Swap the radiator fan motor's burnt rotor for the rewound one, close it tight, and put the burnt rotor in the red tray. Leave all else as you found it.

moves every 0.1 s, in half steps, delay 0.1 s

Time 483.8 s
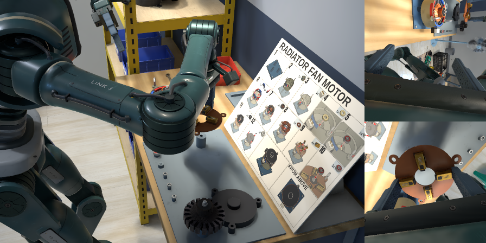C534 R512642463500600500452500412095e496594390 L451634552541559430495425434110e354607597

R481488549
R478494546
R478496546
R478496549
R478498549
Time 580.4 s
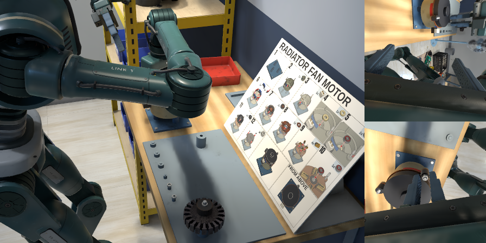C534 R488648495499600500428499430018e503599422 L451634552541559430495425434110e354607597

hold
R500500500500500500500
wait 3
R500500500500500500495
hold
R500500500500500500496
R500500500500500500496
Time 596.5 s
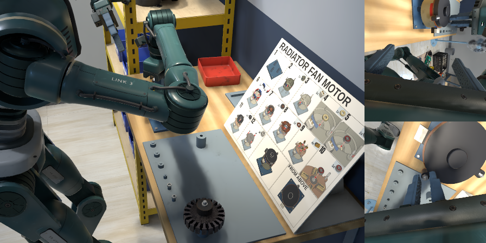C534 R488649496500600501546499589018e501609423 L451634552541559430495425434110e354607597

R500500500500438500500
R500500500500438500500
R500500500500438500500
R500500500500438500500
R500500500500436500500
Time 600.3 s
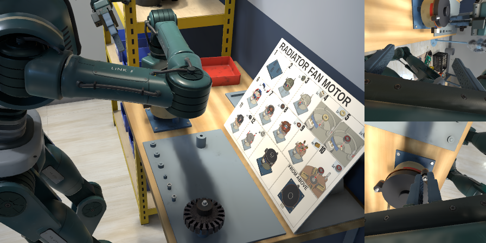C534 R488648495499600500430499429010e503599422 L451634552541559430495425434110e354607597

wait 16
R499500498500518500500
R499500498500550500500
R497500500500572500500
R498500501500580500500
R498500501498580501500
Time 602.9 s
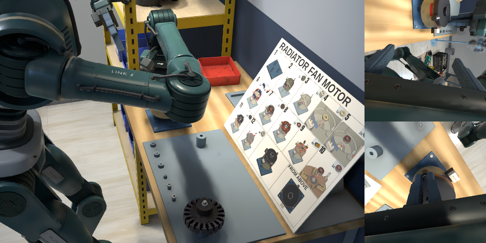C534 R488649495499600500404499526010e503602422 L451634552541559430495425434110e353607597

R498500501500582500500
R498500501500580500500
R500500500500580500500
R500500500501580502500
R500500500500580500500
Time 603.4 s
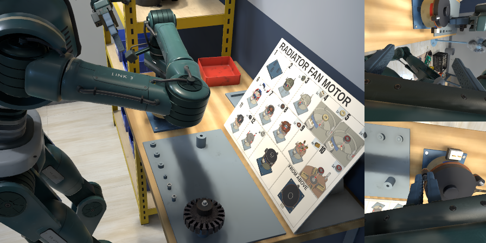C534 R488649496500600501447499585010e502605422 L451634552541559430495425434110e354607597

R500500500500580500500
R500500500500580500500
R500500500500580500500
R500500500500580500500
R500500500500580500500
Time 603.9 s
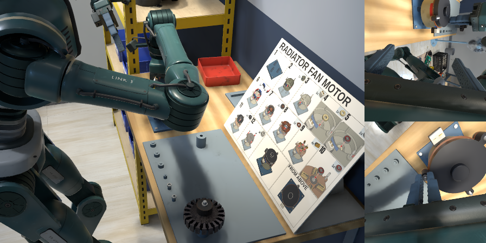C534 R488649496500600501519499598010e502608422 L451634552541559430495425434110e353607597

R500500500500580500500
R500500500500562500500
R500500500500532500500
hold
hold
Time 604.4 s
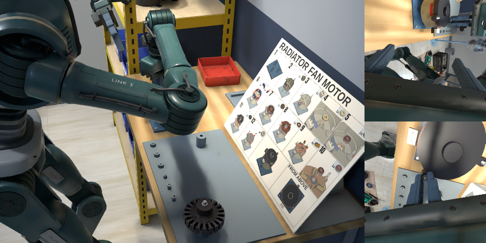C534 R488649496501600501570499571010e501610423 L451634552541559430495425434110e354607597

R500500500500500500508
hold
hold
hold
hold
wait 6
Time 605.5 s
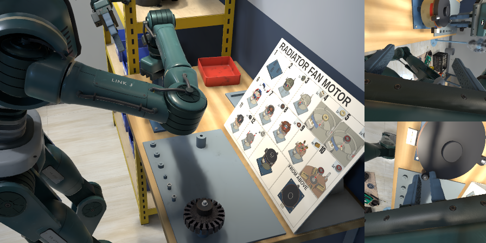C534 R488649496501600501571499571018e501610423 L451634552541559430495425434110e354607597

R500500500500486500500
R500500500500462500500
R500500500500444500500
R500500500500438500500
R502500499500438500500
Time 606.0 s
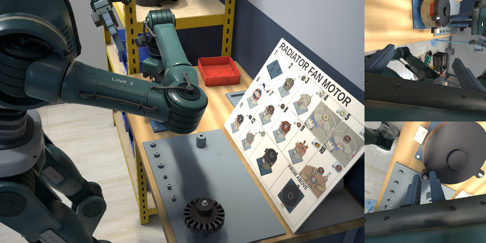C534 R488649496500600501546499589018e501609423 L451634552541559430495425434110e354607597

R502500499500438500500
R500500500500438500500
R500500500500438500500
R500500500500438500500
R500500500500438500500
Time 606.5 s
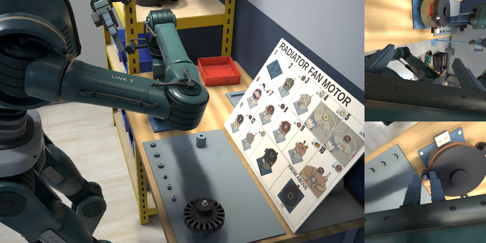C534 R488649496500600501490499599018e502607422 L451634552541559430495425434110e354607597

R501500502500438500500
R500500500500438500500
R500500500500438500500
R500500500500438500500
R500500500500438500500
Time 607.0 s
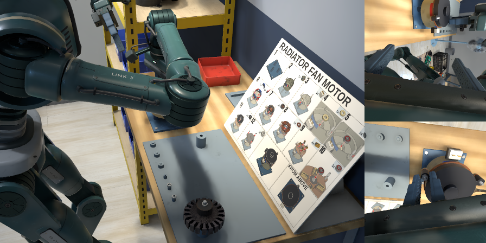C534 R488649496499600501437499578018e502605422 L451634552541559430495425434110e354607597

R500500500500438500500
R500500500500438500500
R500500500500438500500
R500500500500438500500
R500500500500440500500
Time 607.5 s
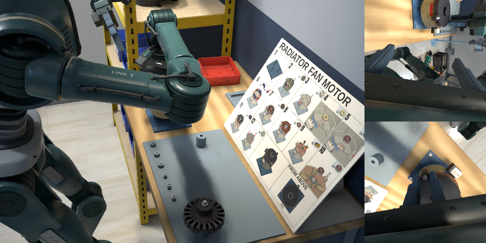C534 R488649496499600500405499530018e503603422 L451634552541559430495425434110e354607597

R500500497500438500500
R500500497501438502500
R500500500501438502500
R500500503500438500500
R498500501500436500500
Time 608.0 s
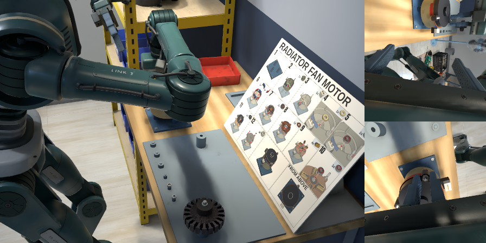C534 R488649495499600500404499473018e503601422 L451634552541559430495425434110e354607597

R500500500500438500500
R500500497500438500500
R500500500500452500500
R500500500500476500500
hold
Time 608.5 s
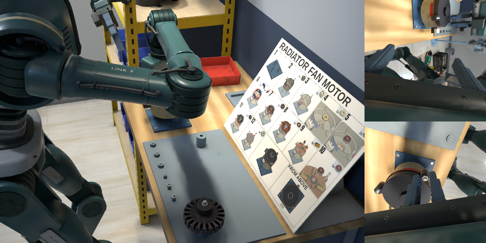C534 R488649495499600499429499430018e503600422 L451634552541559430495425434110e354607597

hold
hold
hold
R498500501
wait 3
R500500500500500500495
hold
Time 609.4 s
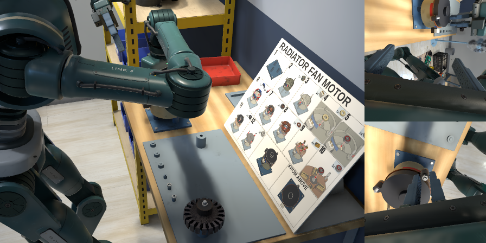C534 R488649495499600499430499429018e503600422 L451634552541559430495425434110e354607597

hold
R500498500500500500496
hold
R500500500500500500497
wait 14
R500500500500518500500
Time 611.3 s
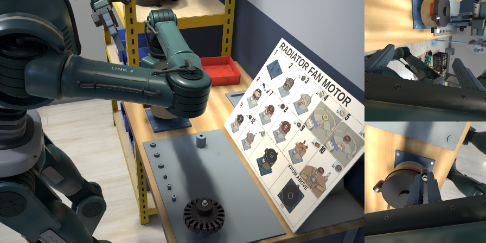C534 R488649495499600499430499429010e503600422 L451634552541559430495425434110e354607597

R500500500500550500500
R500500500500572500500
R500500500500580500500
R500500500500580500500
R500500500500582500500
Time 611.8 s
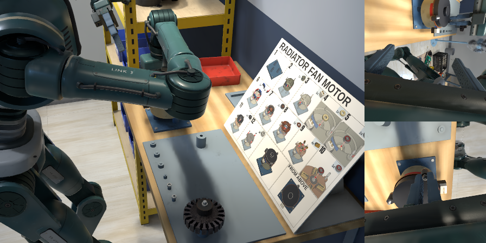C534 R488649496499600500405499468010e503601422 L451634552541559430495425434110e353607597

R502500499500580500500
R502500499500580500500
R502500499500580500500
R500500500500580500500
R500500500500580500500
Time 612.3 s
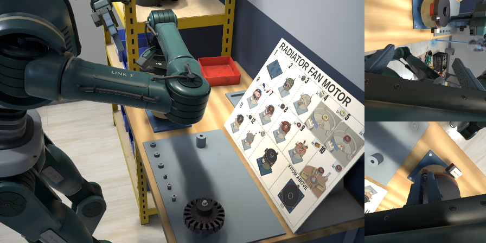C534 R488649496499600501409499541010e503603422 L451634552541559430495425434110e353607597

R500500500500580500500
R500500500500580500500
R500500500500580500500
R500500500500580500500
R500500500500580500500
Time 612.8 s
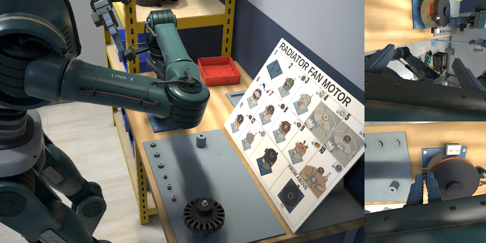C534 R488649496500600501461499592010e502606422 L451634552541559430495425434110e354607597

R500500500500580500500
R500500500500580500500
R500500500500580500500
R500500500501580502500
R500500500501580502500
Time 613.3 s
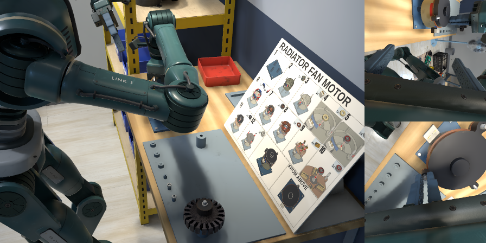C534 R488649496501600501534499594010e502608422 L451634552541559430495425434110e354607597

R500500500500564500500
R500500500500530500500
R500500500500508500500
hold
hold
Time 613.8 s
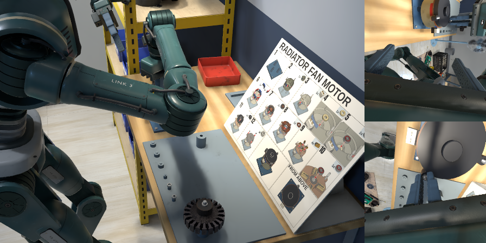C534 R488649495501600501571499570010e501610423 L451634552541559430495425434110e353607597

R500500500500498500508
hold
hold
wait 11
R500500500500500500495
hold
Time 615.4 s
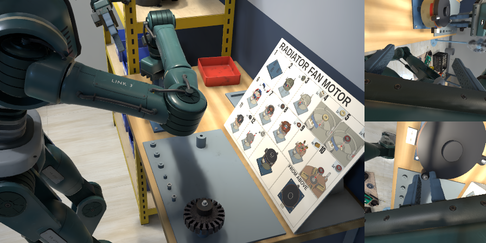C534 R488649495501600501570499571018e501610423 L451634552541559430495425434110e354607597

R500500500500500500496
hold
R500500500500500500497
hold
hold
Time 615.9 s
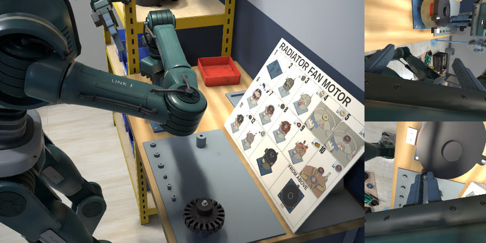C534 R488649495501600501570499571010e501610423 L451634552541559430495425434110e354607597

hold
hold
hold
hold
hold
hold
hold
hold
hold
hold
hold
hold
hold
R500500500500500500507
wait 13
R500500500500486500500
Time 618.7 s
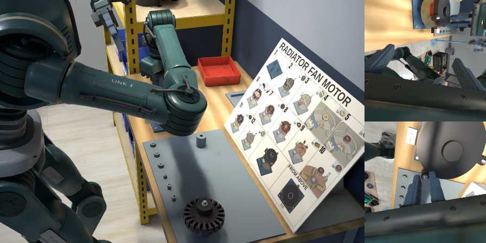C534 R488649495501600501570499571017e501610423 L451634552541559430495425434110e354607597

R500500500500462500500
R500500500500444500500
R500500500499438498500
R500500500499438498500
R500500500500438500500
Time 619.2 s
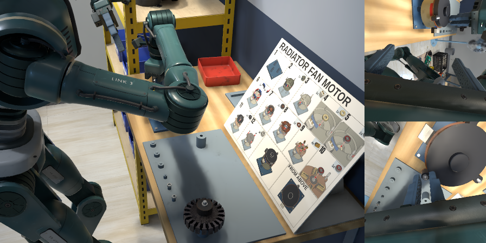C534 R488649495501600501535499593017e501609422 L451634552541559430495425434110e354607597

R500500500500438500500
R500500500500438500500
R500500500500438500500
R502500499500438500500
R500500500499438498500
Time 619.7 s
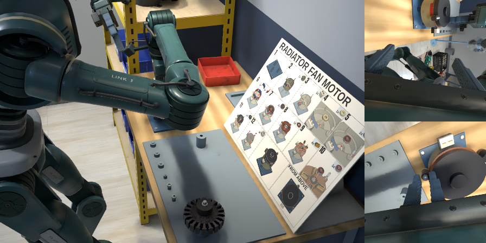C534 R488649496500600501478499598017e502606422 L451634552541559430495425434110e354607597

R500500500499438498500
R500500500500436500500
R500500500500438500500
R500500500500438500500
R500500500500438500500
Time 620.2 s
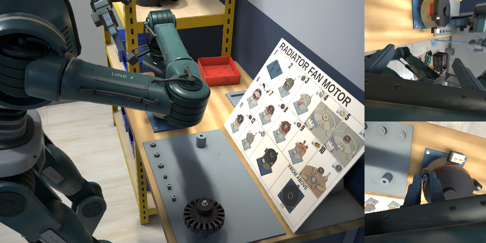C534 R488649495501600501428500570017e503604422 L451634552541559430495425434110e354607597

R500500500500438500500
R500500500499438498500
R500500500499438498500
R500500500500438500500
R500500500500438500500
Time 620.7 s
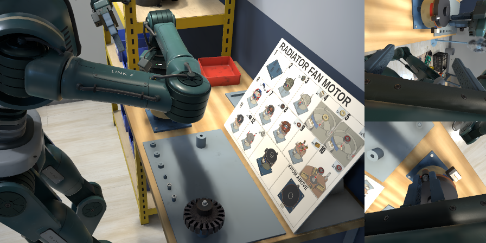C534 R488649495501600501402501519017e503602422 L451634552541559430495425434110e354607597

R500500500500438500500
R500500500500438500500
R500500500500438500500
R500500500500438500500
R500500500499438498500
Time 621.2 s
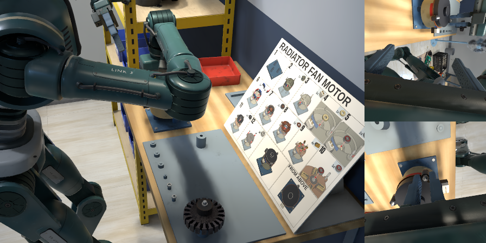C534 R488649495500600501408501462017e503601422 L451634552541559430495425434110e354607597

R500500500499438498500
R500500500500452500500
R500500500500476500500
hold
hold
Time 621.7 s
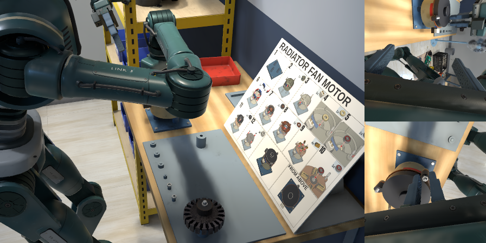C534 R488649495501600501430501429017e503599422 L451634552541559430495425434110e354607597

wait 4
R500500500500500500495
hold
R500500500500500500497
R500500500500500500497
R500500500500500500497
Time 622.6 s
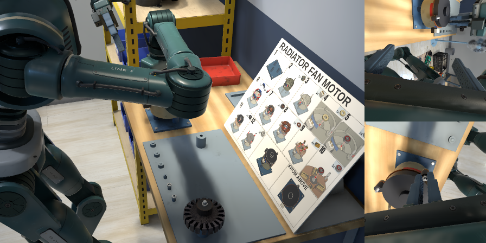C534 R488649495501600501430501429010e503599422 L451634552541559430495425434110e354607597

hold
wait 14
R500500500500508500500
R500500500500520500500
R500500500500528500500
R500500500500530500500
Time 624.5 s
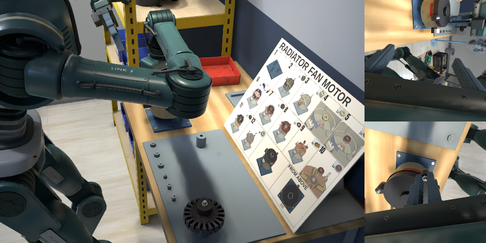C534 R488649495501600500425501434010e503599422 L451634552541559430495425434110e354607597

R500500500500532500500
R500500500501532502500
R500500500501530502500
R500500500500530500500
R500500500500530500500
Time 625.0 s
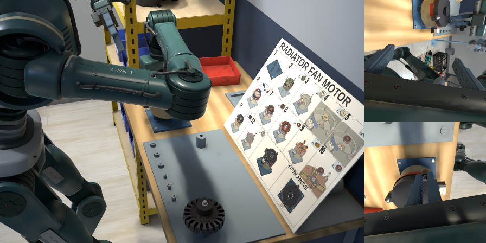C534 R488649495500600501409500458010e503600422 L451634552541559430495425434110e354607597

R500500500500532500500
R500500500500532500500
R500500500500530500500
R500500500500530500500
R500500500500530500500
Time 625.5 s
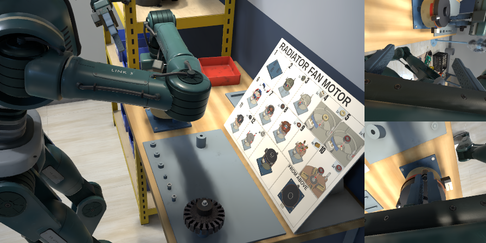C534 R488649495500600500401500486010e503601422 L451634552541559430495425434110e353607597

R500500500500530500500
R500500500500530500500
R500500500500532500500
R500500500500532500500
R500500500500524500500
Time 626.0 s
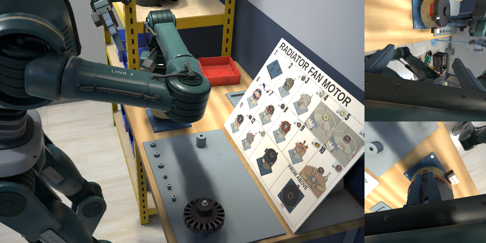C534 R488649495500600500401500515010e503602422 L451634552541559430495425434110e354607597

hold
hold
hold
R500500500500518500500
R500500500500546500500
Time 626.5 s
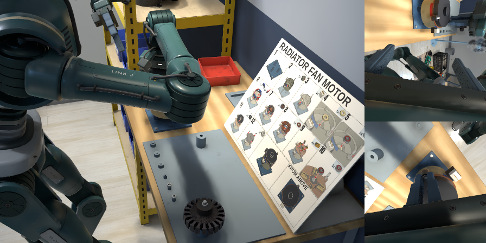C534 R488649495500600500403500525010e503602422 L451634552541559430495425434110e354607597

R500500500503566500500
R500500500503574500500
R500500500500574500500
R501500502498574501500
R501500502500576500500
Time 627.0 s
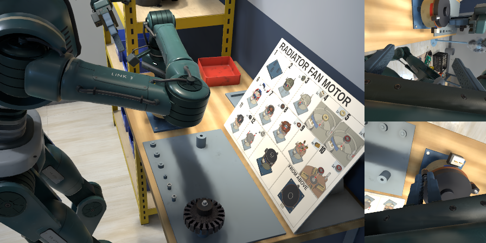C534 R488649495501600501432500573010e503604422 L451634552541559430495425434110e353607597

R501500502500576500500
R500500500501574502500
R500500500503574500500
R500500500500576500500
R500500500500576500500
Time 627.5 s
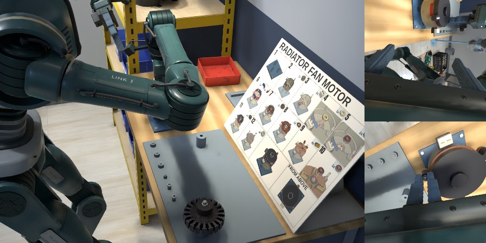C534 R488649496500600501495499600010e502607422 L451634552541559430495425434110e354607597

R500500500500576500505
R500500500501574502500
R500500500501576502500
R500500500500560500500
R500500500500530500500
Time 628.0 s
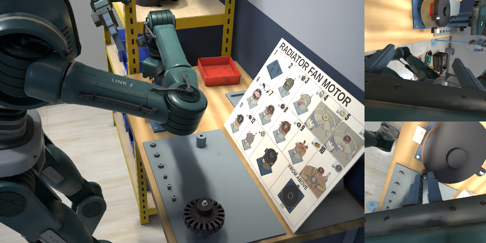C534 R488649496501600501561499579011e501610423 L451634552541559430495425434110e354607597

hold
hold
R500500500500500500514
R500500500500500500507
hold
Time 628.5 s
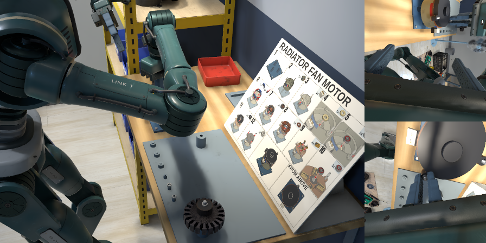C534 R488649496501600501571499571016e501611423 L451634552541559430495425434110e354607597

hold
hold
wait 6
R500500500500486500500
R500500500500462500500
R500500500500444500500
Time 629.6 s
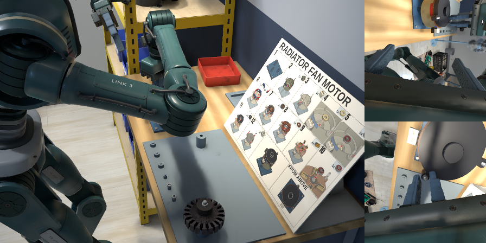C534 R488649496501600501565499576018e501611423 L451634552541559430495425434110e354607597

R500500500499438498500
R502500499499438498500
R500500500500438500500
R500500500500438500500
R500500500500438500500
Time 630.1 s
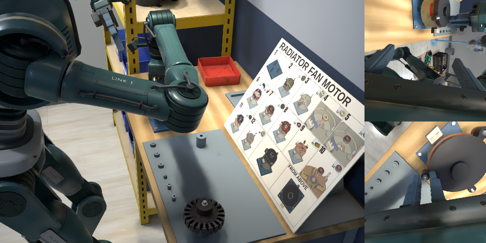C534 R488649496500600501513499599018e502608422 L451634552541559430495425434110e354607597

R502500499500438500500
R502500499499438498500
R500500500499438498500
R498500501500438500500
R500500500500438500500
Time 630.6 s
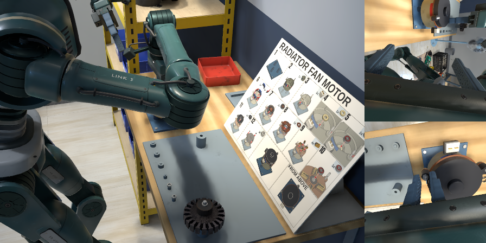C534 R488649496500600501457500590018e502606422 L451634552541559430495425434110e354607597

R499500498500438500500
R499500498500438500500
R500500500500438500500
R500500500500438500500
R500500500499438498500
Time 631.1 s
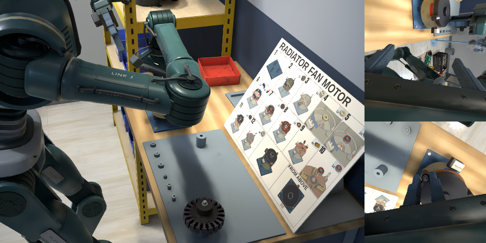C534 R488649495500600501414500552018e503604422 L451634552541559430495425434110e354607597

R500500500499438498500
R500500503500438500500
R501500502500438500500
R500500500500438500500
R500500500500438500500
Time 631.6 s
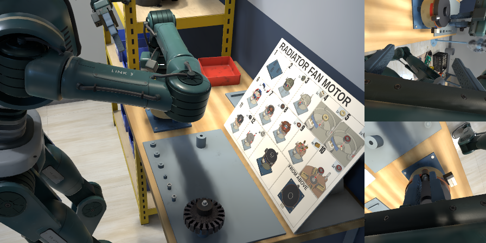C534 R488649495500600500400500496018e503602422 L451634552541559430495425434110e354607597

R500500500500438500500
R500500500500438500500
R500500500499438498500
R500500500499438498500
R500500500500452500500
